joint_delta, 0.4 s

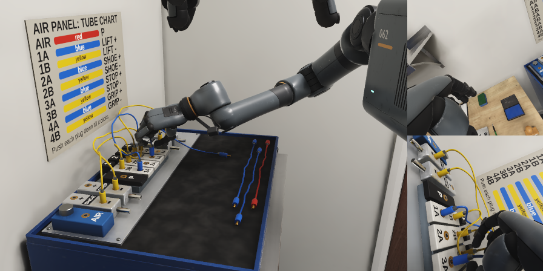R joints 10 58 -34 110 -3 -40 34, 621 -294 74, 48 -32 -82, 84 45 32, 11, tips 19 26 109, 25 63 109, 6 44 75, -13 40 67. L joints 71 128 -44 114 -63 73 -164, 422 331 441, 0 0 -100, -100 0 0, 96, tips 17 13 122, 29 -106 123, 6 -107 125, -18 -107 121. Torso joints 796. Base. Camera 460 652 453, 1 -94 -35, -100 -1 0

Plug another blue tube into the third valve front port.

R500499501499499501500497t498502499i500500500m500499500r500501500 L499499501500499500501500 B500500500
